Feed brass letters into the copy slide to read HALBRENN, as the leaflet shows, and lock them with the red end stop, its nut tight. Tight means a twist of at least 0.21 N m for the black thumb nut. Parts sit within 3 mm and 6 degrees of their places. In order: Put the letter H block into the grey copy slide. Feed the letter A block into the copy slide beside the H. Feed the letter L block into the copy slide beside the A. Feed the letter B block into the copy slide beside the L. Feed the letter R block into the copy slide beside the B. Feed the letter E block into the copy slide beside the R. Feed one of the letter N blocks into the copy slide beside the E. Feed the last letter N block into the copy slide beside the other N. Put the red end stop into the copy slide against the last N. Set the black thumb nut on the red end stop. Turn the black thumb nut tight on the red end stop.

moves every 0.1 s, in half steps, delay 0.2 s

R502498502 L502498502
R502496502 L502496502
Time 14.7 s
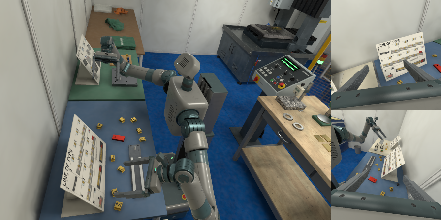C540 R432675520513548413403489479128e448712620 L480687364413549510510497599128e580727347

R502490502e498492498 L502488502e500490500
R502480500e500482498 L502478500e500480500
R504468501e500470500 L504468501e500470500
R504460503e500462500 L504460501e500460500
R504450503e498454498 L504450503e500450498
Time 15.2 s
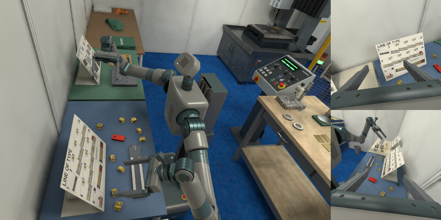C540 R431673520513548413403489479128e448709620 L480685364413549510510497599128e580724347

R502440502e497444495 L502438502e499438496
R502434502e495440495 L502432502e499434496
R502436502e496440497 L502434500e499436496
R502442502e498444498 L502442500e500442498
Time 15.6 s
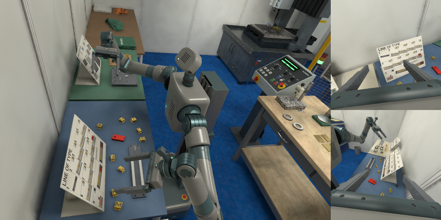C540 R432664521513548413403489479128e448700620 L480676364413549510510497599128e580715346

R502446500e498448498 L502446502e500448500
R502446500e500448498 L502446502e500448500
R502444500e500448498 L502446502e500446500
R502444502e500446500 L502444502e500446500
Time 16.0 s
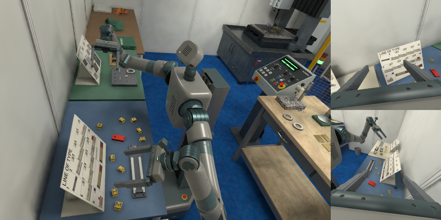C540 R432654520513549414403489479128e447690620 L480666364413549510510497599128e580705346

R504444503e500446498 L502442502e500444500
R504442503e500446498 L504442503e500442500
R502442502e498446498 L504442501e500442500
R502446502e500448500 L504446501e500446500
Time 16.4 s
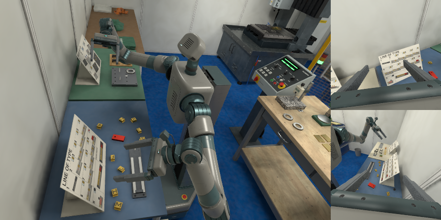C540 R432644520513548414403489479128e447680620 L480657364413549510510497599128e580695346

R502448502e500450500 L502448500e500450500
R502448502e500450500 L502448502e500448500
R502446502e498448498 L502444502e500446500
R502446502e498448498 L502444502e500444500
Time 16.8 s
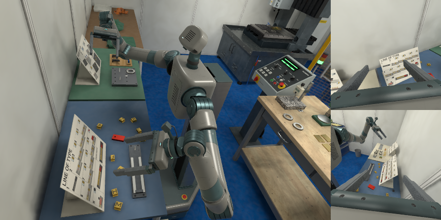C540 R431635520513548413403489479128e447671620 L480647364413549510510497599128e580686346

R504446503e500448498 L502444502e500446500
R504444501e500448498 L502444502e500446500
R504440501e498444498 L504440503e500442498
R502444502e498446498 L504444503e500446500
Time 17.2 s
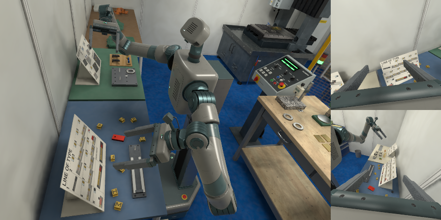C540 R431626521513548414403489479128e448662620 L480638364413549510510497599128e580677346

R502444502e498446498 L504444503e500444498
R502448502e498450498 L502446502e500448500
R504446503e500448500 L502446502e500446500
R504450503e502452500 L502450500e500452502
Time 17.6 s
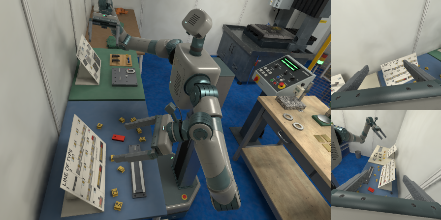C540 R431616520513548414403489479128e447652620 L480628364413549510510497599128e580667346

R504458503e504456503 L504458501e501460506
R502468502e504468501 L504468503e501470504
R502480502 L504478503
hold
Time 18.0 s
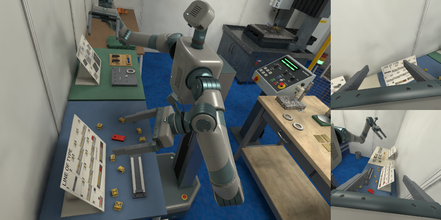C540 R432608520513548413403489479128e448644620 L480621364413549510510497599128e580660347

L502494502
hold
hold
hold
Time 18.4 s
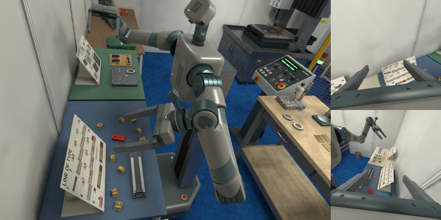C540 R431607521513548413403489479128e448643620 L480619364413549510510497599128e580659347

L498536508499496496460
L493576515498490489460
L490612522499486484460
L489626524500484480460
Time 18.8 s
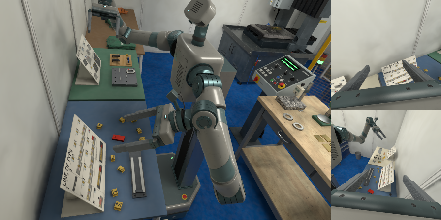C540 R432607520513548413403489479128e448643620 L479624365414551508508498600090e580662348

L489632526500482480465
L489634526500482480500
L491634527500482480500
L491634527500484478500
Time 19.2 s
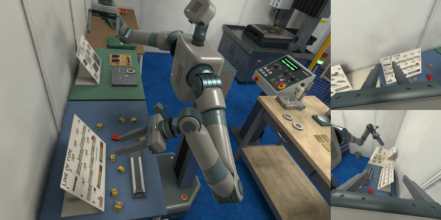C540 R431607521513548414403489479128e448643620 L476647369421561499497497600046e583670353

L489634524502484478500
L489634524502484478500
L489632526502482480500
L490632529502482480500
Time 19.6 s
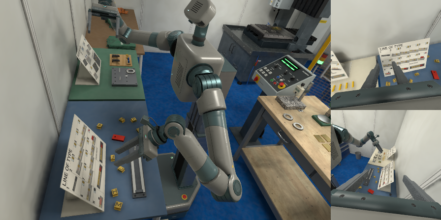C540 R431607521513548414403489479128e448643620 L474671373430571492486498599046e584676357

L492632529502482480500
L491632527504484480500
L491632527504484480500
L491632527504484480500
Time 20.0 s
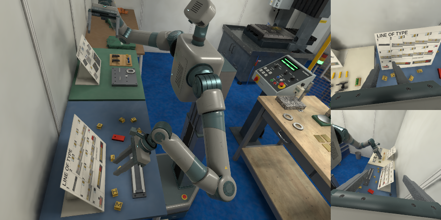C540 R431607521513548414403489479128e448643620 L472695377440579486475499597046e581685363

L493632527504484480500
L491632527505486483500
L493634525505486483500
L494632521505488485500
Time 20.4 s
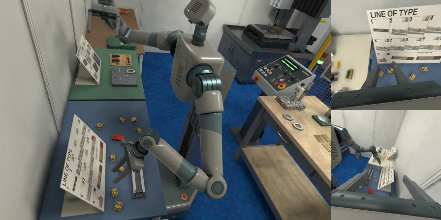C540 R431607521513548414403489479128e448643620 L470719382451586483466499594046e577695371

L497622516502490488500
L498606510501494494500
L501570506
L504534503
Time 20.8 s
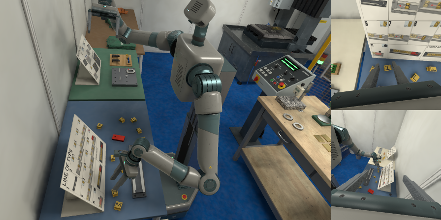C540 R431607521513548413403489479128e448643620 L468741385460590482460500592046e576703380

hold
hold
hold
hold
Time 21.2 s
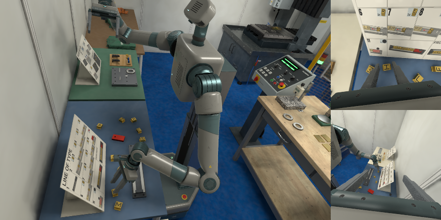C540 R431607521513548413403489479128e448643620 L468745385459590482460500592046e577704382

hold
L502496500
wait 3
L502518498
L502538498
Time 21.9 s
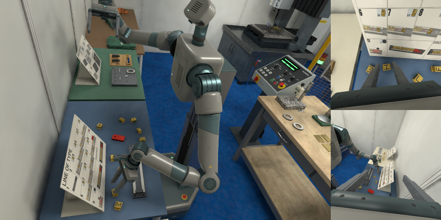C540 R431607521513548413403489479128e448643620 L469745385459590482460500592046e577704382

L502548500500500498500
L502540500
L500532500
L502528498
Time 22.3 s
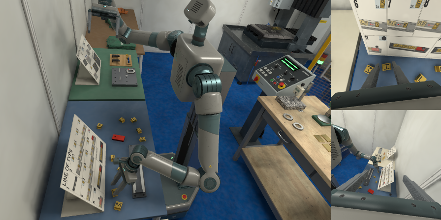C540 R431607521513548413403489479128e448643620 L468752385460590482460500592046e578705384

L502522500
L502514500
hold
hold
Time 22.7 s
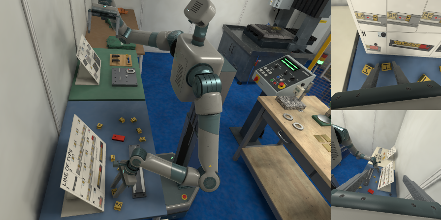C540 R431607521513548413403489479128e448643620 L468756385460590482460500592046e579706385

hold
L502498500502500500472
hold
hold
hold
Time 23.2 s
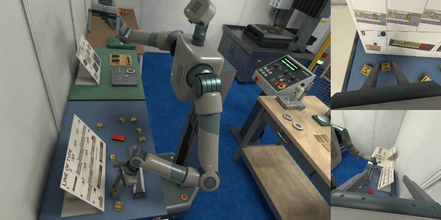C540 R431607521513548413403489479128e448643620 L468756385460590483460500592030e579706385

L504482503500502500500
L504454509500506500500
L506436522500516500500
L511440537500530500500
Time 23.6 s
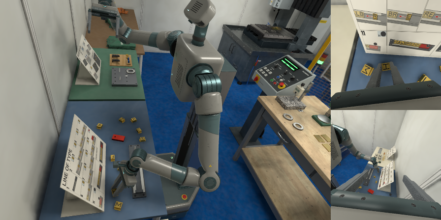C540 R431607521513548413403489479128e448643620 L469755385460590483461500592029e579705384

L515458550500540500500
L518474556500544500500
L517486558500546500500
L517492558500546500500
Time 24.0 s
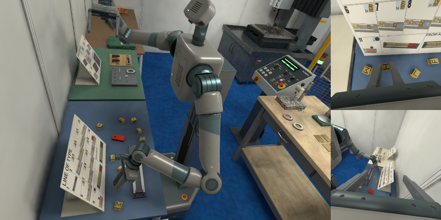C540 R431607521513548413403489479128e448643620 L470746392458590490478500597029e580700378

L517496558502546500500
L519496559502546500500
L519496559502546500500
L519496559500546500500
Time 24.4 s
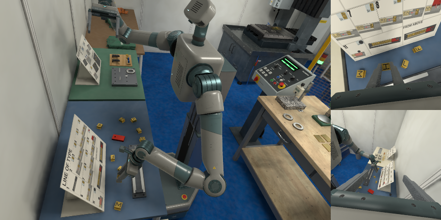C540 R431607521513548413403489479128e448643620 L473745402457590502505500600029e582696373

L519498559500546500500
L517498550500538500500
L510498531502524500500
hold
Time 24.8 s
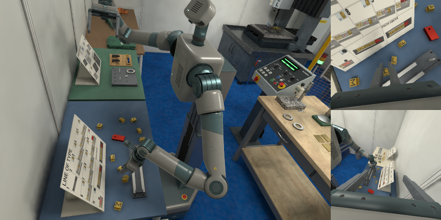C540 R431607521513548413403489479128e448643620 L476745412459590513532501595018e581692369

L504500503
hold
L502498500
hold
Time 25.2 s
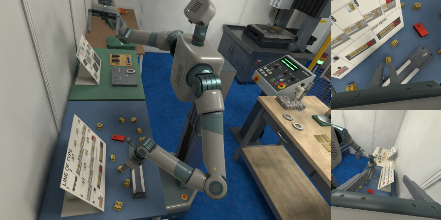C540 R431607521513548413403489479128e448643620 L476745415460590517539500592018e581691368

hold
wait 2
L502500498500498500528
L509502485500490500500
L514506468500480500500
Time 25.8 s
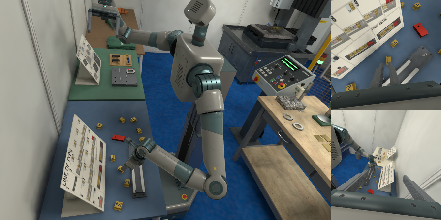C540 R431607521513548413403489479128e448643620 L476745415460590517539500592018e581691368

L522510451500470502500
L526514442500464502500
L526514442500462502500
L522512447498466500500
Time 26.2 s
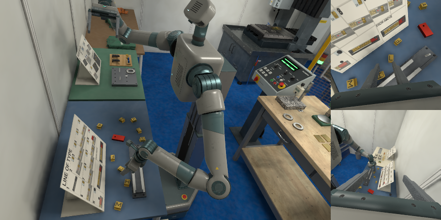C540 R431607521513548413403489479128e448643620 L479746409458590512527500596046e587691369

L515506466498478500500
hold
hold
L502498500500498500500
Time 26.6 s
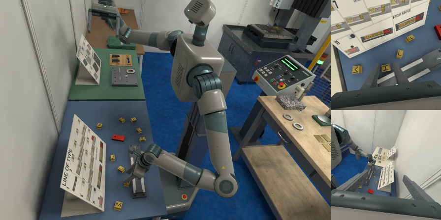C540 R431607521513548413403489479128e448643620 L482748401456590504510500600046e592691371

L502498500
hold
L502502500
L502514500
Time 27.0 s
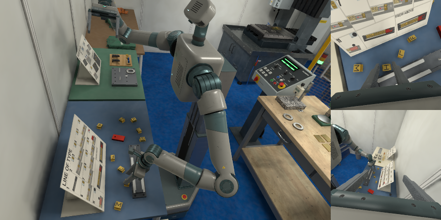C540 R431607521513548413403489479128e448643620 L482748401456590504508500600046e592691371

L504528501500498500500
L504538501
L504538501
L502530500
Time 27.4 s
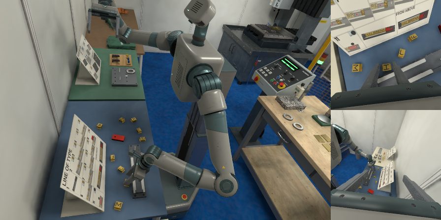C540 R431607521513548413403489479128e448643620 L482752401457590504508500600046e593692373

L502520500
hold
hold
hold
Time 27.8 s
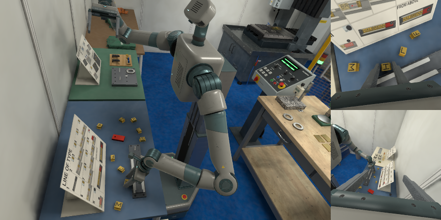C540 R431607521513548413403489479128e448643620 L482756401457590504507500600046e593694375

L502498500500500502472
hold
hold
hold
hold
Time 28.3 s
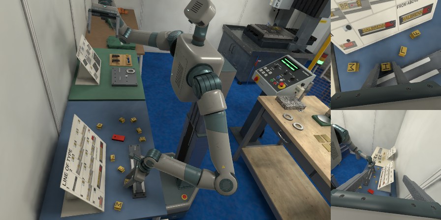C540 R431607521513548413403489479128e448643620 L482756401456590503507500600046e594694375

hold
L502494500
L503468507500506500500
L503442517500512500500
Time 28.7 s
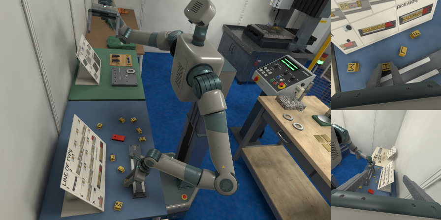C540 R431607521513548413403489479128e448643620 L482756401456590503507500600029e594694375

L506434534498526500500
L507448550500538500500
L509466561500546500500
L508480565502548500500
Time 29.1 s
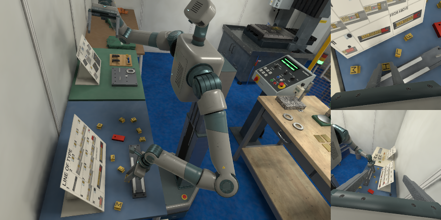C540 R431607521513548413403489479128e448643620 L483747406457590508520501598029e591690370

L508488565502548500500
L510494565500548500500
L510496563500548500500
L510496563500548500500
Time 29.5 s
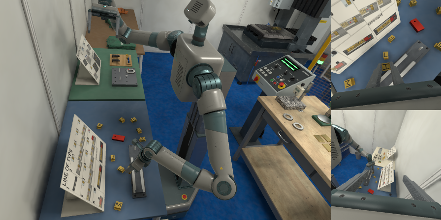C540 R431607521513548413403489479128e448643620 L484745417461590520547500588029e586687365

L512496563502548498500
L512496563502548498500
L512496563502548500500
L512496563500548500500
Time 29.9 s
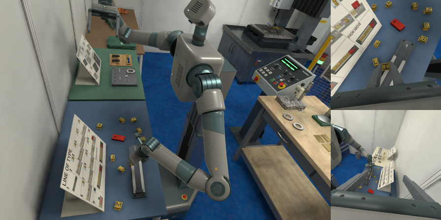C540 R431607521513548413403489479128e448643620 L485745428469590531571500571029e580687364

L512496562500548500500
L512498562500548500500
L513500560502548500500
L513504560502548500500
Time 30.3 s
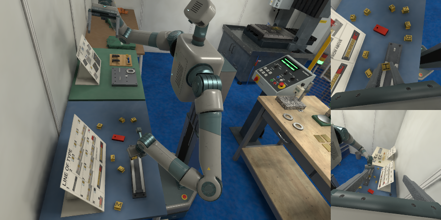C540 R431607521513548413403489479128e448643620 L487744439479590538588500547029e571689365

L510516551500542500500
L510528543500534500500
L507526526500520500500
hold
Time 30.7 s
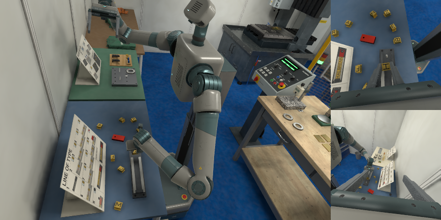C540 R431607521513548413403489479128e448643620 L489747448490590543597500523029e563693368

hold
hold
hold
L500508500
L500518498
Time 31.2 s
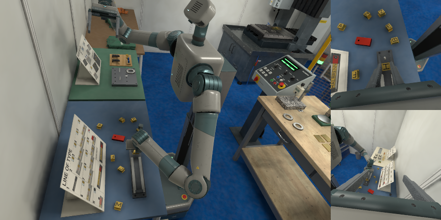C540 R431607521513548413403489479128e448643620 L489749449491590543598500519029e562694369

L500522498
L502520498
L502516498
L502510498
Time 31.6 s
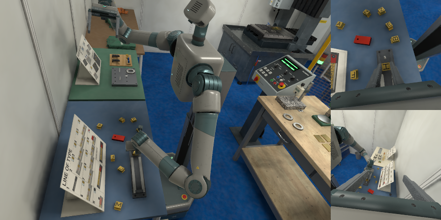C540 R431607521513548413403489479128e448643620 L489753449491590543598500519029e563694369

L503504493
L505500487
L507500477
L507500467
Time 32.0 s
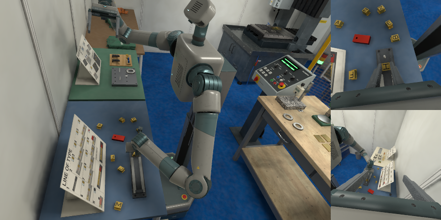C540 R431607521513548413403489479128e448643620 L489754448491590543598500519029e564694369

L510500451
L515500434
L519500412
L522500396
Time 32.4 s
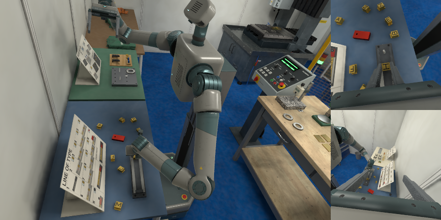C540 R431607521513548413403489479128e448643620 L490754441492590543598500519029e567689364

L523500384
L526500379
L526500377
L526500379
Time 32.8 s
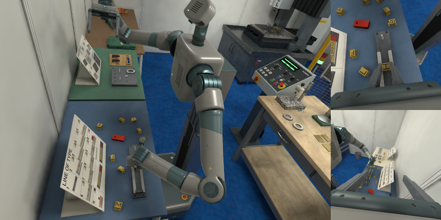C540 R431607521513548413403489479128e448643620 L494754422491590544598500519029e574676355

L522500388
L519500404
L515500425
L510500447
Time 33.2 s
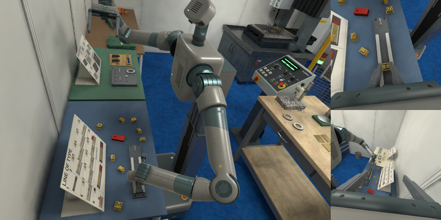C540 R431607521513548413403489479128e448643620 L498754402491590544598500519029e579662348

L507500467
L506500479
hold
L503500494
